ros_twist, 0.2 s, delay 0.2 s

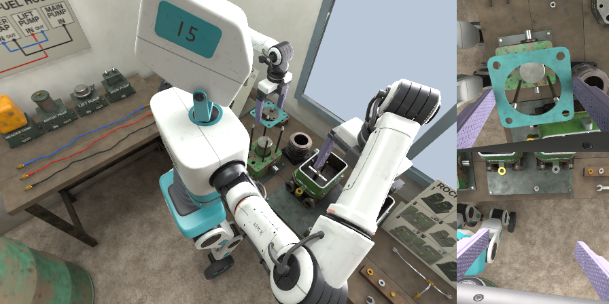R 246 -365 536, 0 0 -100, 0 -100 0, 128. L 370 57 357, 0 0 -100, 98 18 0, 115. Base. Camera -118 -462 1036, 29 51 -81, 87 -49 1

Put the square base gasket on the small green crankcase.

right_twist: {linear: {x: 0.000, y: 0.000, z: 0.000}, angular: {x: 0.00, y: 0.00, z: 0.00}}
right_gripper: {position: 0.128}
left_twist: {linear: {x: -0.003, y: -0.014, z: -0.105}, angular: {x: 0.00, y: 0.00, z: 0.00}}
left_gripper: {position: 0.109}
cmd_vel: {linear: {x: 0.000, y: 0.000}, angular: {z: 0.00}}
